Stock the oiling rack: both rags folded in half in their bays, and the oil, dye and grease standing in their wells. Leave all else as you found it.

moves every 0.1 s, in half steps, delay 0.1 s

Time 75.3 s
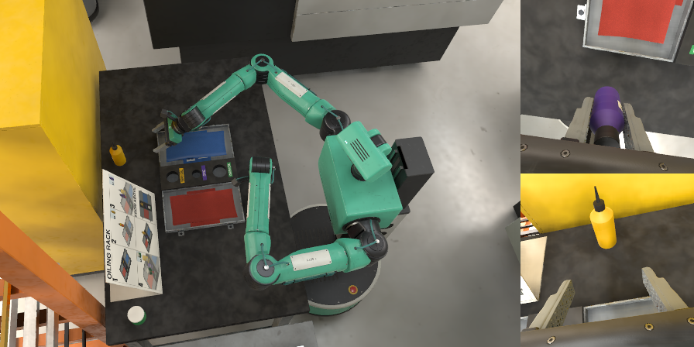C562 R409926508425565488485500599085e518892579 L514924451500600500485500599035e515871358

B534500500
B523500500
hold
hold
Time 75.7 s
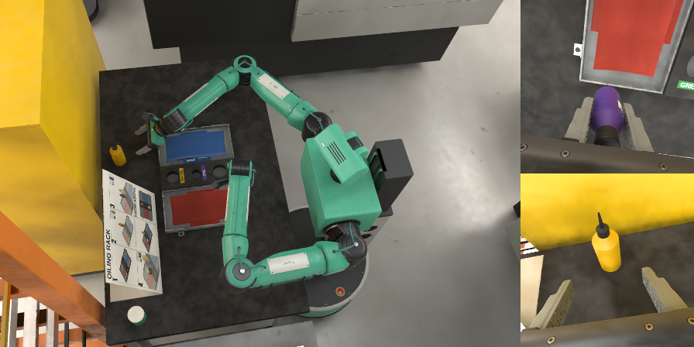C562 R394926506425565488485500599085e504892577 L499924448501600500485500599035e500871356

hold
hold
hold
hold
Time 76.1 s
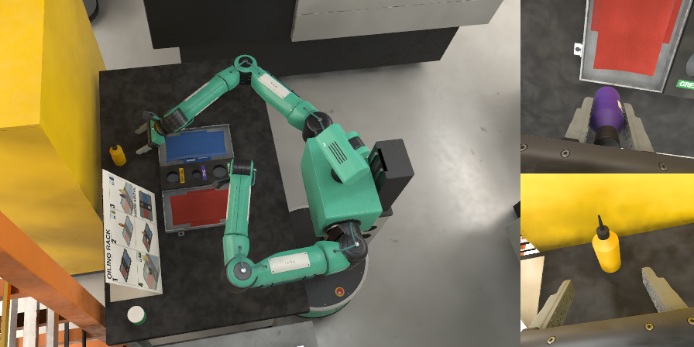C562 R395925506424564488485500599085e503892577 L500923448500600500485500599035e500871356

hold
hold
hold
hold
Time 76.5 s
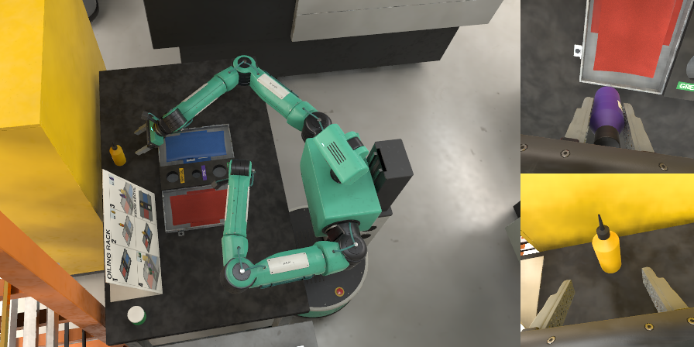C562 R394926506425565488485500599085e503892577 L500924448500600500485500599035e500871355

R483516496500500500503
R465534493500500500495
R460538492500500500495
R461534494
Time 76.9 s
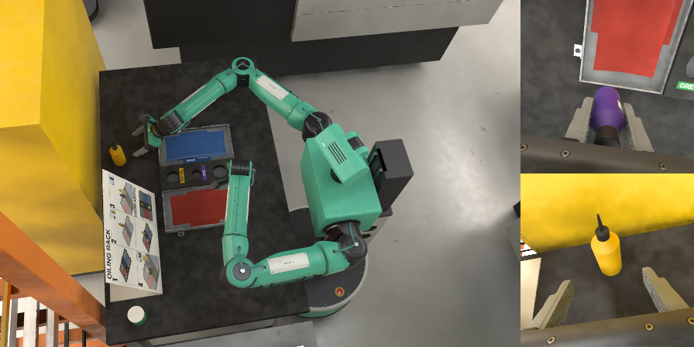C562 R390930505425565488485500599080e501894574 L500924448500600500485500599035e500871355

R464528494501500502495
R466526494
R466524494
R466520494500500500496
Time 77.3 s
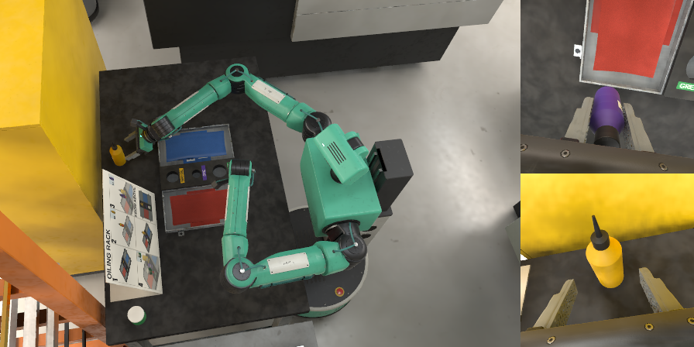C562 R381937504425565488485500599079e496897568 L500924448500600500485500599035e500871356

R468518493
R471518493
R471514493
R471512496501500502496
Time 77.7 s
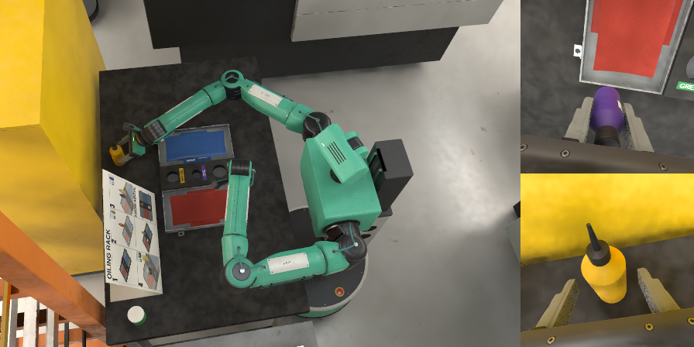C562 R373942503425565488484500599075e492899562 L500924448500600500485500599035e500871356

R471510493
R475508495
R486502496
hold
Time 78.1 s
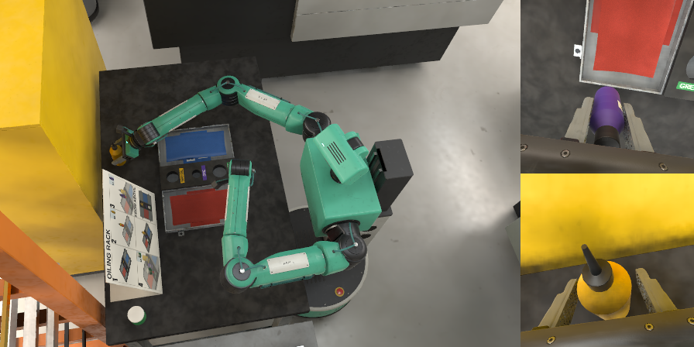C562 R366946502425565488484500599071e488900556 L500924448500600500485500599035e500871356

hold
R504496499500502500495
hold
R503496497500500500495
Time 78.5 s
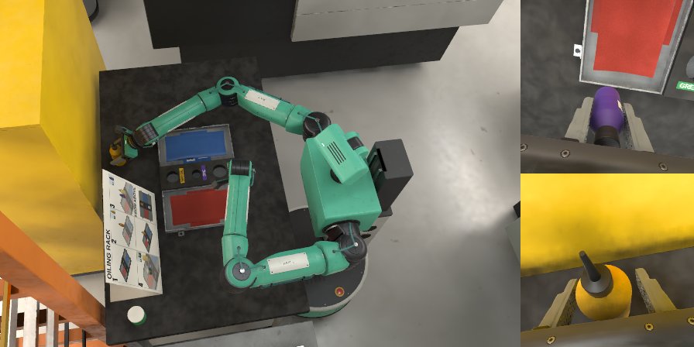C562 R366946502425565489485500599066e488901555 L500924448500600500485500599035e500871356

hold
R502496499500500500495
hold
R503498497501500502495
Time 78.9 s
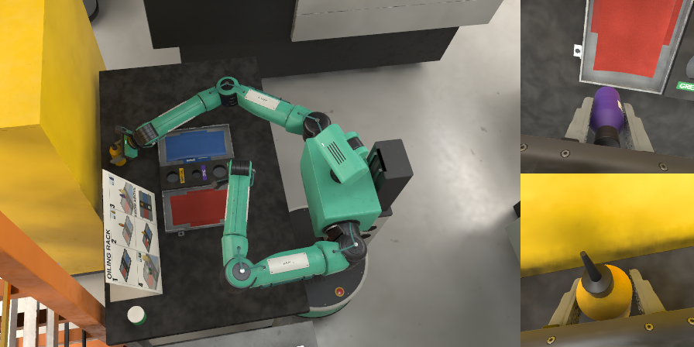C562 R366946502425565489485500599055e488901555 L500924448500600500485500599035e500871356

hold
R503498500500500500495
hold
R503496497500500500495
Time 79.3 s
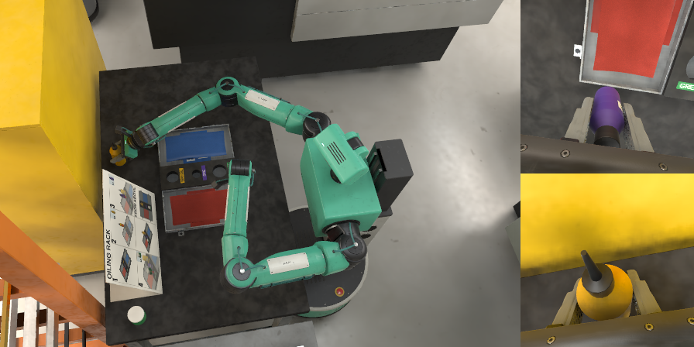C562 R366946502424565489485500599050e488901555 L500924448500600500485500599035e500871356

hold
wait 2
R504482499
R507466499
R511458501
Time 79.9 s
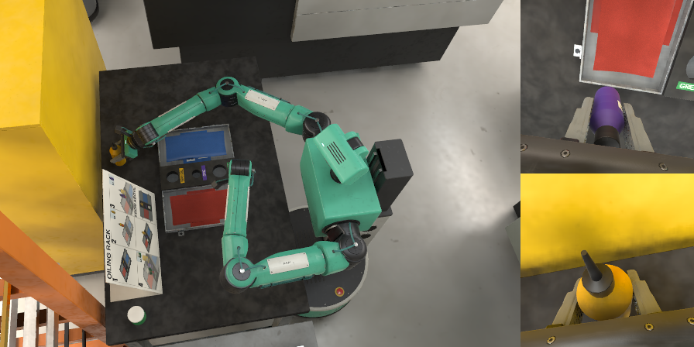C562 R366945502425565489485500599050e488900555 L500924448500600500485500599035e500871356

R516462500
R518468500
R520472499
R527474498
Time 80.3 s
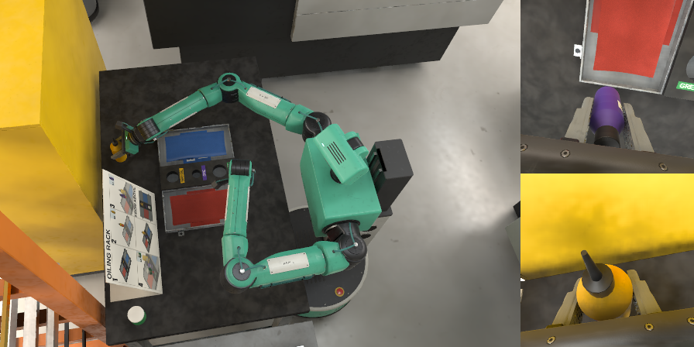C562 R368937502424565489485500599050e489897558 L500924448500600500485500599035e500871356

R541476497
R558478498
R571480495
R580482496
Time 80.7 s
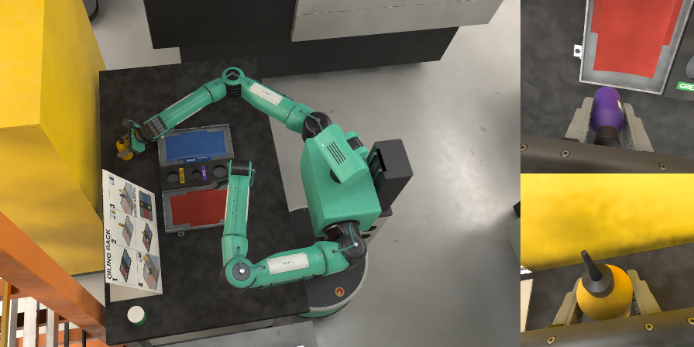C562 R377933502424564489485500599050e493895565 L500924448500600500485500599035e500871356

R584484498
R583488496
R579492494
R574496483e522494523
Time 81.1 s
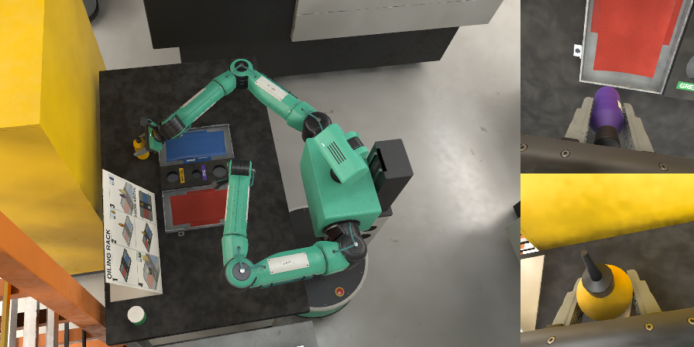C562 R395930502424564489485500599050e501894575 L500924448500600500485500599035e500871355

R571498470
R568500454
R566504442
R556504443
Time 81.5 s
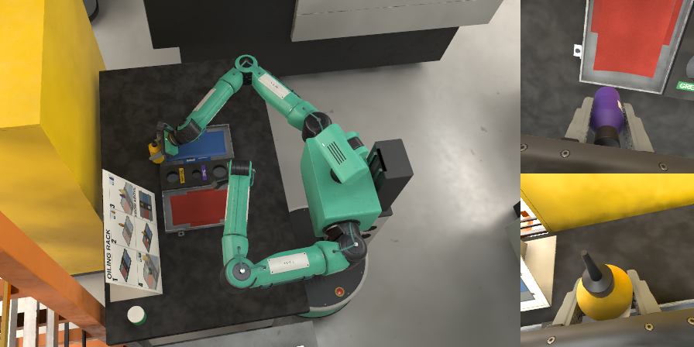C562 R410930496424564489485500599050e505894578 L500924448500600500485500599035e500871355

R544504450
R532506463
R524508472
R519510476
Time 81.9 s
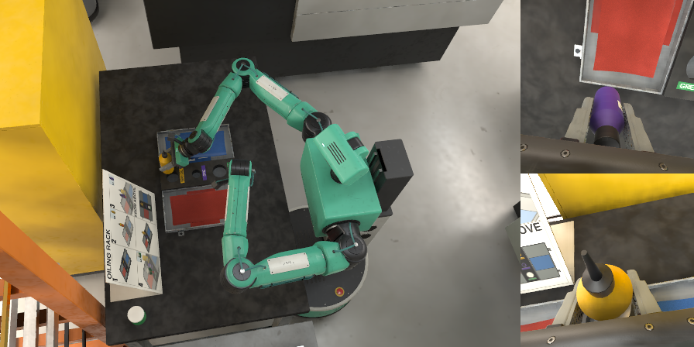C562 R420932485424565489485500599050e502895575 L500924448500600500485500599035e500871356

R517512480
R514514486
R509512490
R505506493
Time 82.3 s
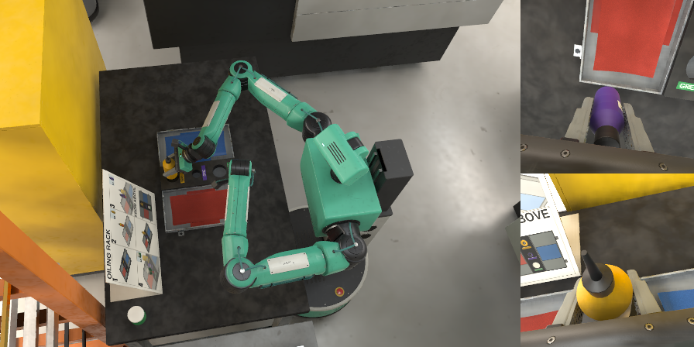C562 R423935482424565489485500599050e500897573 L500924448500600500485500599035e500871356

hold
hold
hold
R502502499
R503506497
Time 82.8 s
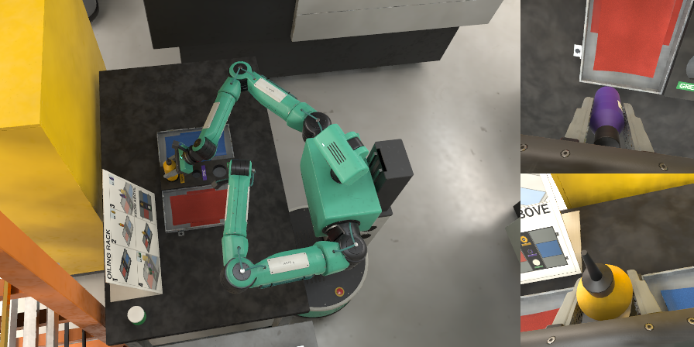C562 R423936481424565489485500599050e500897573 L500924448500600500485500599035e500871356

R503508497
R504508499
R504508499
R503508497
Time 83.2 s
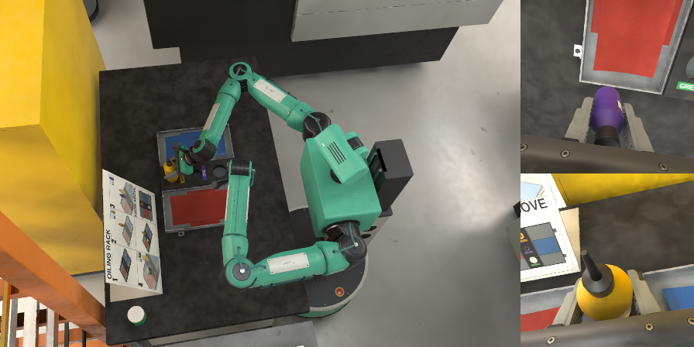C562 R424939481425565489485500599050e500898573 L500924448500600500485500599035e500871356

R503510497
R503512497
R502512499
R502512499
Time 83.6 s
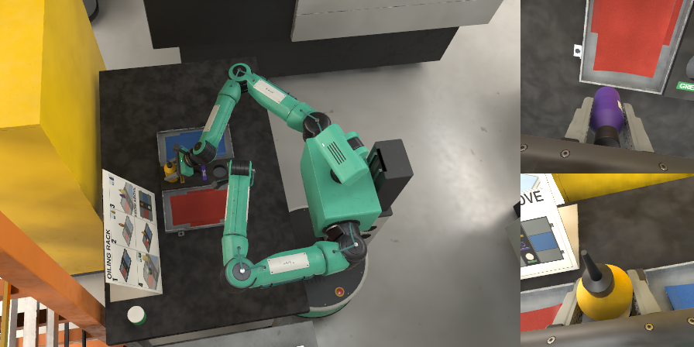C562 R424942481424565489485500599050e500900573 L500924448500600500485500599035e500871356

R504512499
R504510499
R503504497
hold
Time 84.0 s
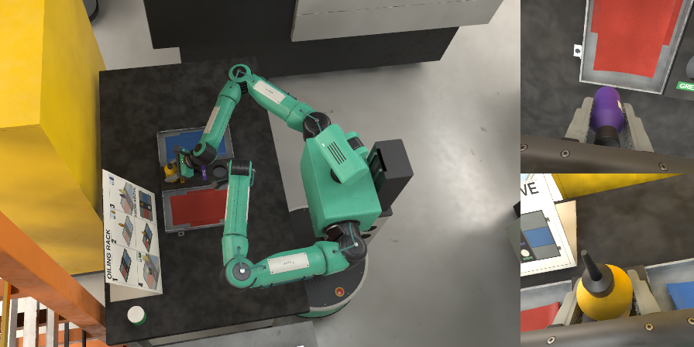C562 R424945481424564489485500599050e500901573 L500924448500600500485500599035e500871356

hold
R502504499
R503506500
R503508500
R502510499
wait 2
R502504499
R503498500
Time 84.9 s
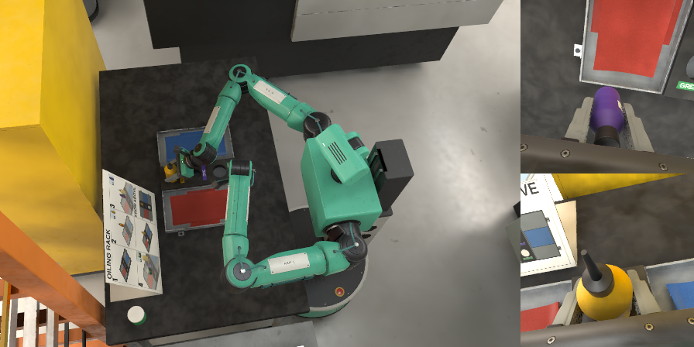C562 R424945481424564489485500599050e500901573 L500924448500600500485500599035e500871356

R503494500
R502490499
hold
R503492497
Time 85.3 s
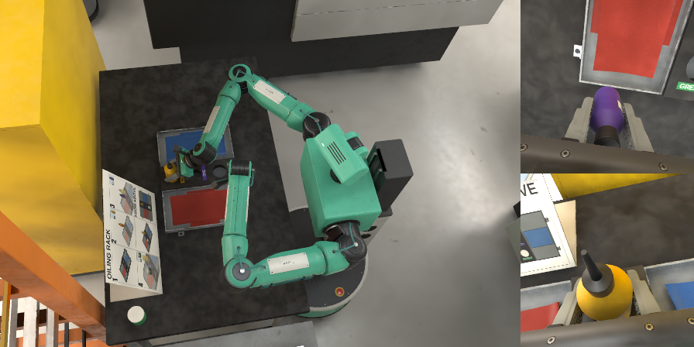C562 R423944481425565489485500599050e500901573 L500924448500600500485500599035e500871356

hold
hold
R503500500
R503506500500500500523
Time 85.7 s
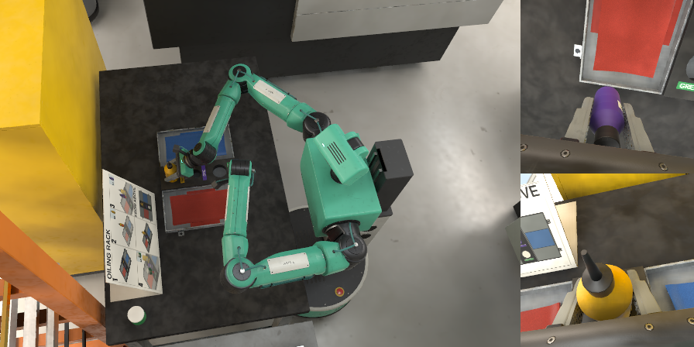C562 R423944481425565489485500599050e500901573 L500924448500600500485500599035e500871356

hold
hold
hold
R504498499
R516488500e501490502
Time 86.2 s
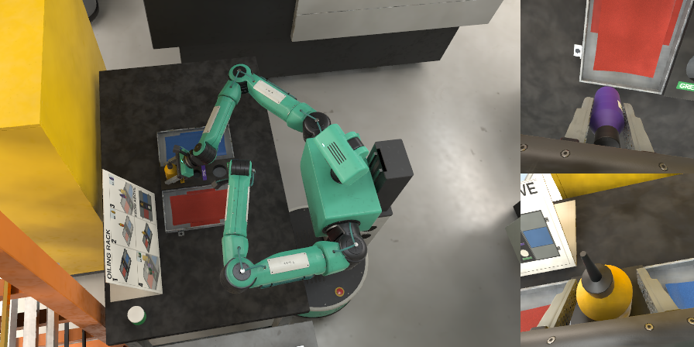C562 R424945481425565489485500599073e500901573 L500924448500600500485500599035e500871356

R530478501500500500504
R539470504
R545466507
R551458512502500499500
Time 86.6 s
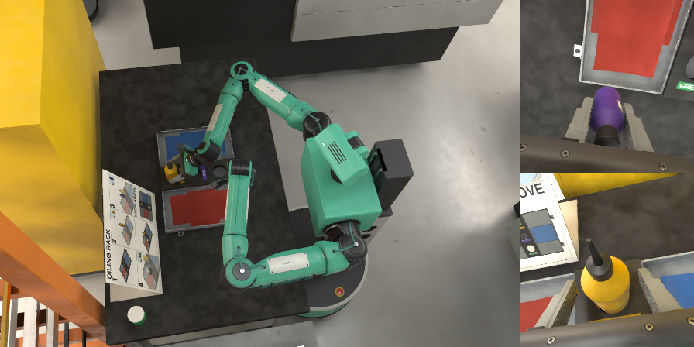C562 R429941482425565489485500599077e502899575 L500924448500600500485500599035e500870356

R561454517502500496503
R562452524501500492500
R558456532501500489503
R547464541503500487500
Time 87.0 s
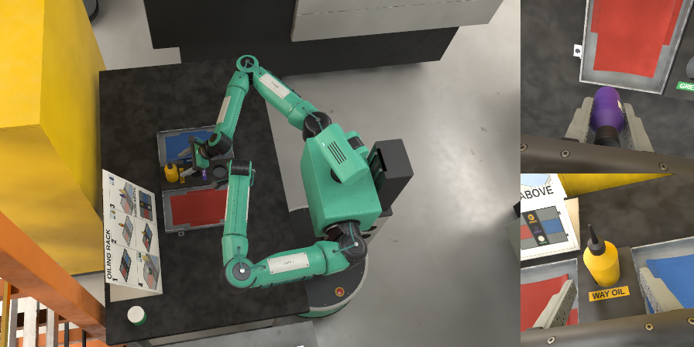C562 R441932486427567489485500599080e508894581 L500924448500600500485500599035e500870356

R538472552503500487500
R534474563501500486500
R530476571503500485505
R528480578503500485500
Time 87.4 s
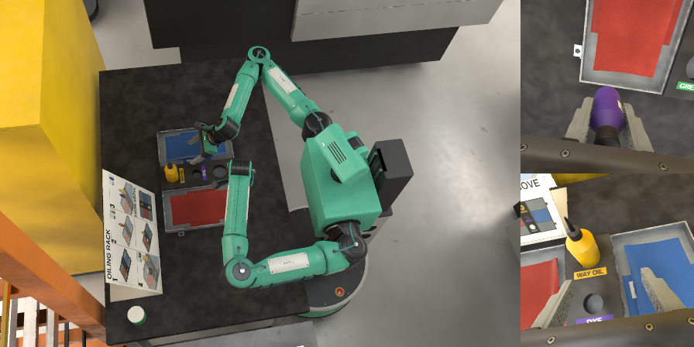C562 R450925497434574490485500599083e519890590 L500924448500600500485500599035e500871355

R525484580503500487500
R520488577503500487500
R515490571501500486505
R514492564503500487500
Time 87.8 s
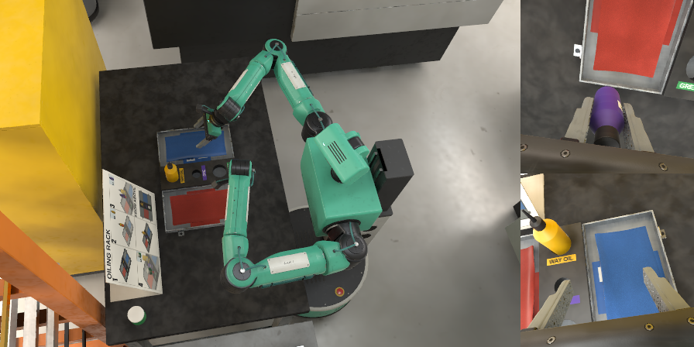C562 R455922515442581491484500599088e535890599 L500924448500600500485500599035e500871355

R512494558504502489500
R509494555504502489500
R509496555501500489505
R509496552502500490500
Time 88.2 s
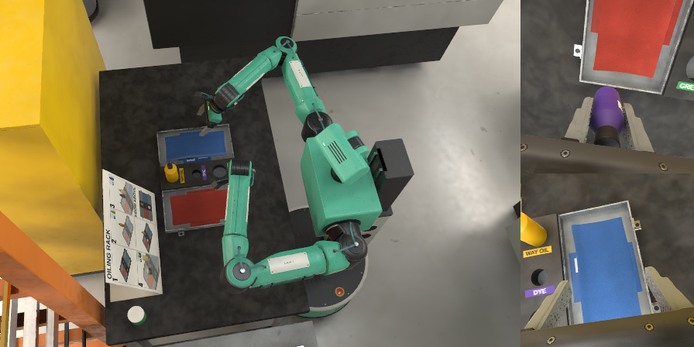C562 R457921529450586493485500599093e545890602 L500924448500600500485500599035e500871355

R508496548502500490500
R507496543502500490500
R505498540502500493500
R504498523502500496500
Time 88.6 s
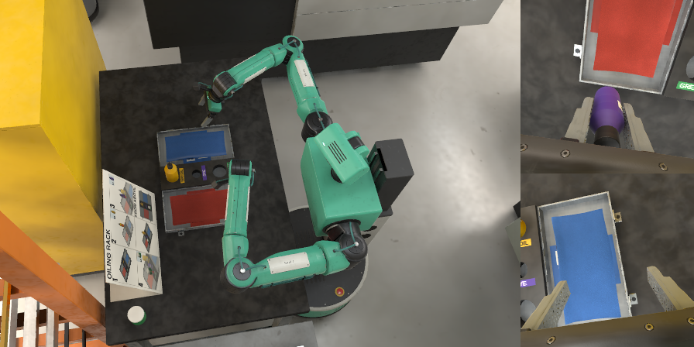C562 R459921540457590493485500599098e551890604 L500924448500600500485500599035e500871355

R504498507500500497506
hold
R502496499500502500496
hold
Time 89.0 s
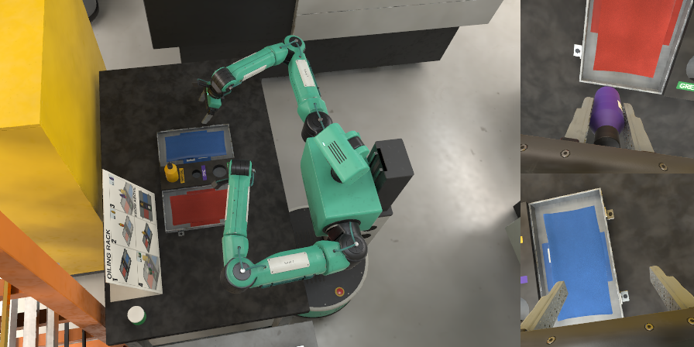C562 R459921543459591493484500599104e553890604 L500924448500600500485500599035e500871355

R503498497501500502500
R503498497
hold
hold
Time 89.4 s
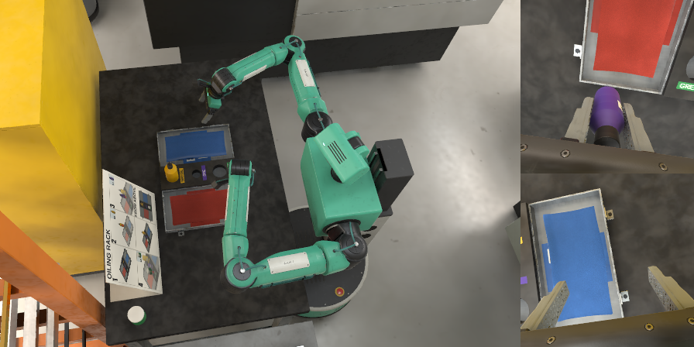C562 R459921543458591494485500599100e553890604 L500924448500600500485500599035e500871355

L468500527
L434502558
L423506567
L426508564
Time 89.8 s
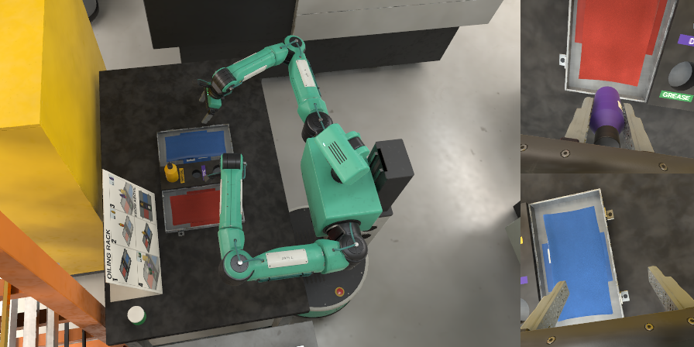C562 R459920543458591494485500599100e553890604 L490924456501600499485501599035e498871362

L432508556
L436508551
L439510548
L445512546
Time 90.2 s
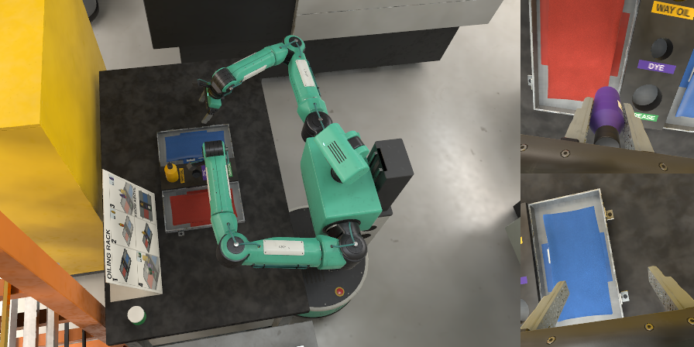C562 R459920543458591494485500599100e553890604 L475927469501600499485501599035e496874377

L451512541
L457510536
L465510529
L471512524
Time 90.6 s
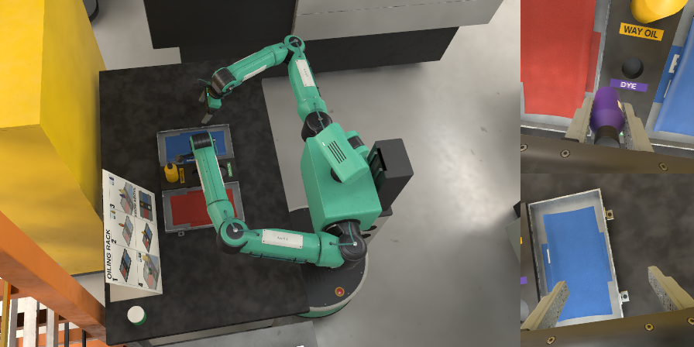C562 R459921543458591494485500599100e553890604 L464930478501600500485501599035e495877389

L474514519
L477516516
L480518514
L483518511
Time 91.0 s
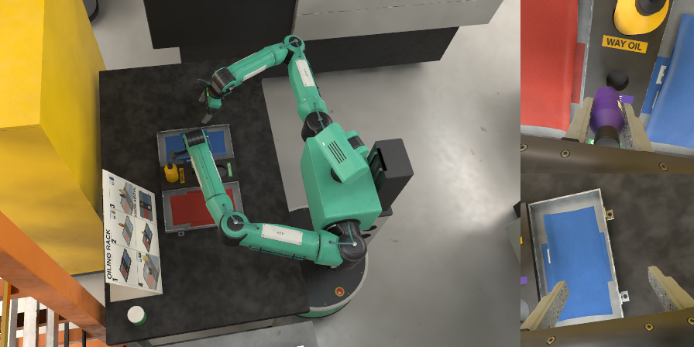C562 R459921543458591494485500599100e553890604 L458934483501600499485501599035e496879397

L486520512501500502500
L489522509
L492524506
L496522501
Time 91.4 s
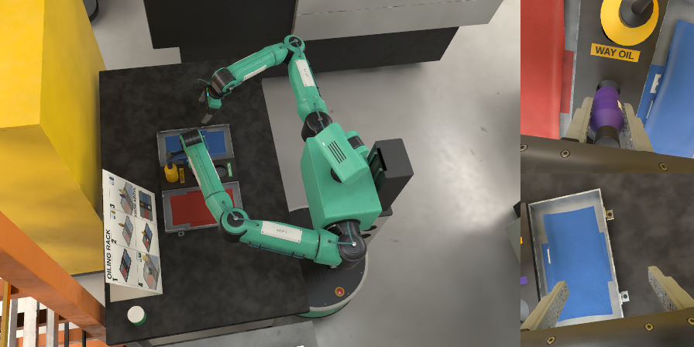C562 R459921543458591494485500599100e553890604 L454939485500600500485500599035e496882401

L499512498
L502502499
hold
hold
L504500499
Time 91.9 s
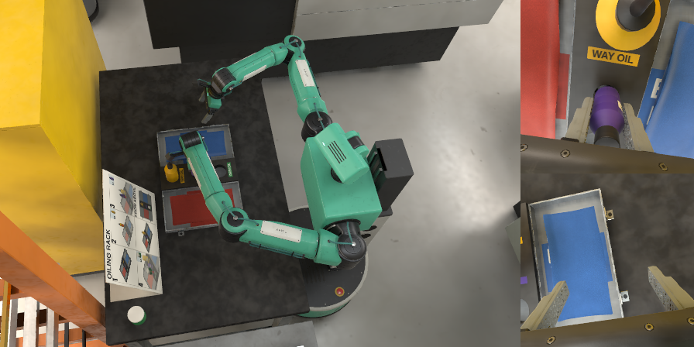C562 R459920543458591494485500599100e553890604 L453942486500600500485500599035e496884402

L504502499
L506504498
L505506496
L502508496
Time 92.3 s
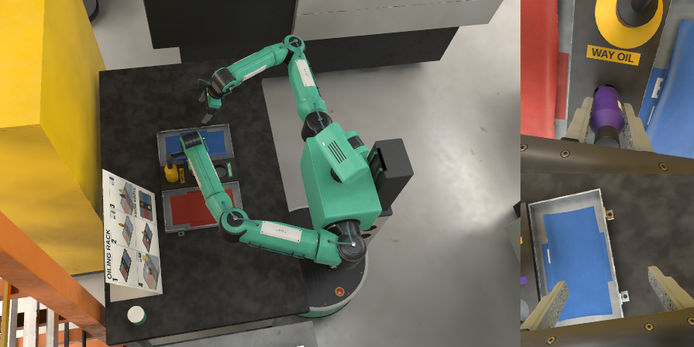C562 R459921543458591494485500599100e553890604 L454943486500600500485500599035e496885402

L502510499
L502510499
L503512497
L503512497
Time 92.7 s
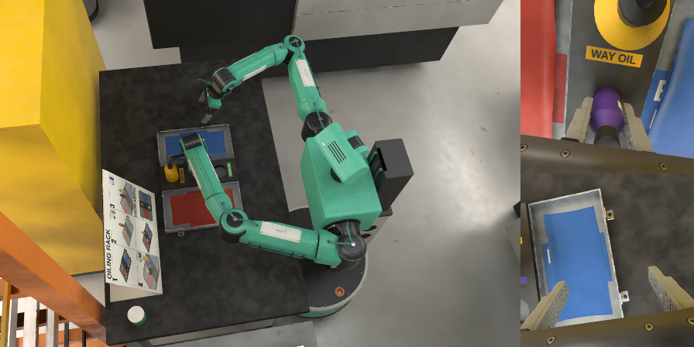C562 R459921543458591494485500599100e553890604 L454946486500600500485500599035e496886402

L502514499
L502516499
L503516497
L503508497
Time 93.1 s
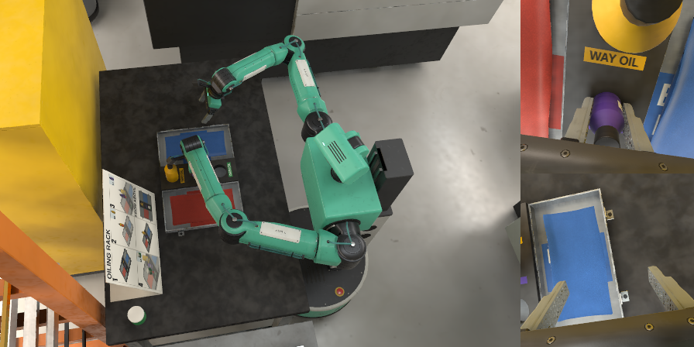C562 R459921543458591494485500599100e553890604 L454950486500600500485500599035e496888402

L503504497
hold
hold
L502504499500500500523
L502498499
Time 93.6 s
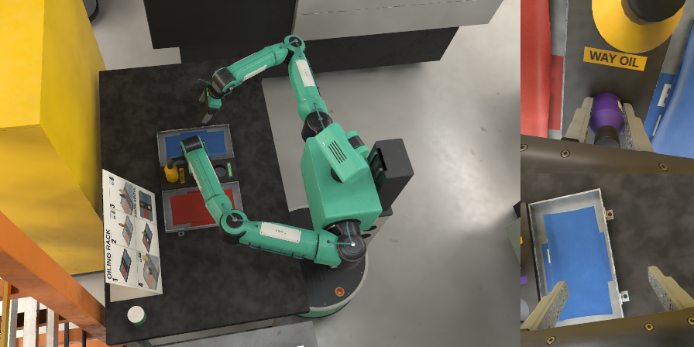C562 R459921543458591494485500599100e553890604 L454950486500600500485500599035e496889402

L503480497
L505456496
L505440496
L503434495
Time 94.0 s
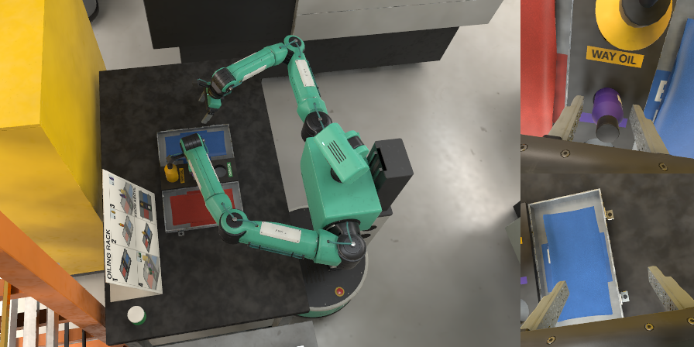C562 R459921543458591494485500599100e553890604 L454944485500600500485500599058e496886402

L505440496
L503450497500500500505
L503470497
hold
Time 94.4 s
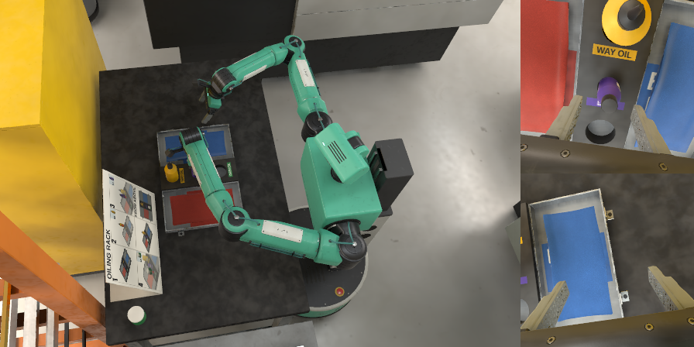C562 R459920543458591494485500599100e553890604 L454932485500600500485500599063e496880401

L503498497500500500497
hold
hold
hold
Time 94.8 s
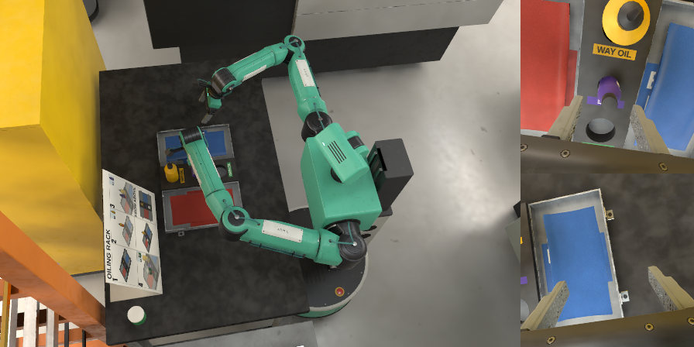C562 R459921543458591494485500599100e553890604 L454932485500600500485500599060e496879401

hold
L509484477501490502500
L517470455501478502504
L516468445501474502500
L515472443503476503500
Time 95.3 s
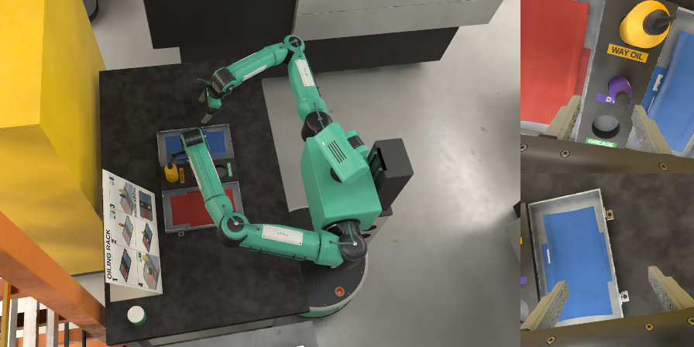C562 R459921543458591494485500599100e553890604 L456928479499600500475499597064e496877395

L512478443503474503500
L507482440503472500504
L503486435503472500500
L501490429504472502500
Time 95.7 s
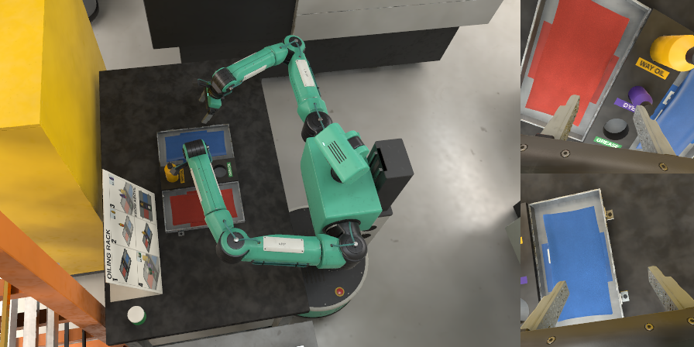C562 R459921543458591494485500599100e553890604 L458924466497600502455497589068e496874380

L498492426505470503500
L498492423505470503504
L497492419507470502500
L496494417507468502500
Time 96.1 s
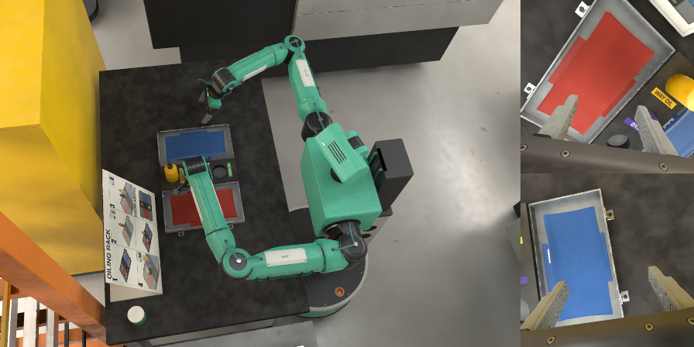C562 R459920543458591494485500599100e553890604 L457922449494600505436492577072e498873363

L495494416507466502500
L495494413507466502504e528498424
L495494413507468502500e532498426
L495494413507468502500
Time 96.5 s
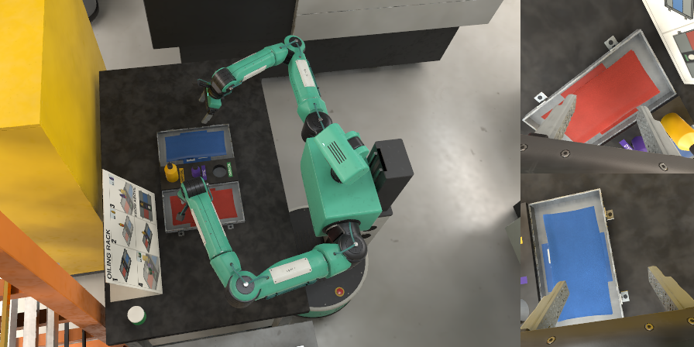C562 R459921543458591494485500599100e553890604 L455921430490599509419486557076e503873345

L494498414510468502500
L492498413510468502503
L493500410508468501500
L490500407510468502500
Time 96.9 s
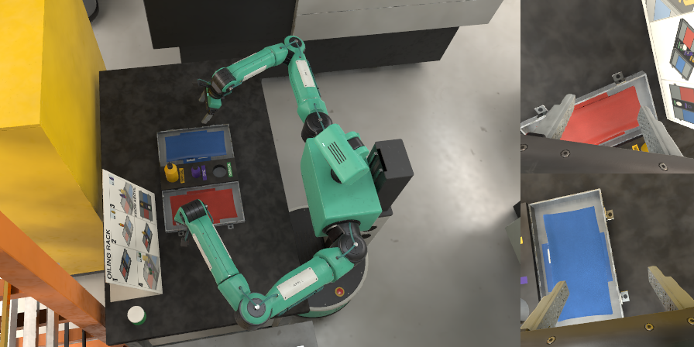C562 R459920543458591494485500599100e553890604 L453921411485598513408482534079e512875329

L486500402511468501500
L484500399513468500500
L478502396514466501500e549512446
L474504394514466501503
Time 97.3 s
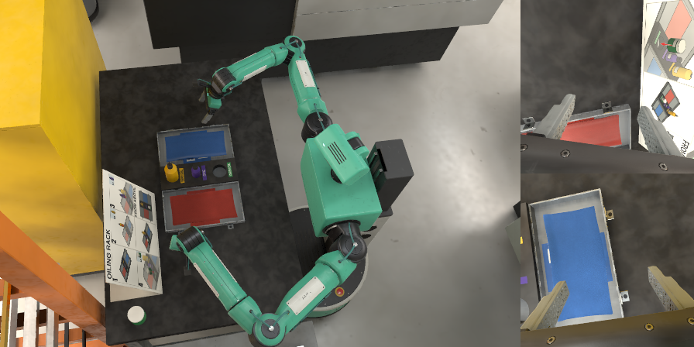C562 R459920543458591494485500599100e553890604 L450922390481597518402479508079e523879314

L474504397513468500500
L473504402513470500500
L471504409514470501500
L472506417514470501500
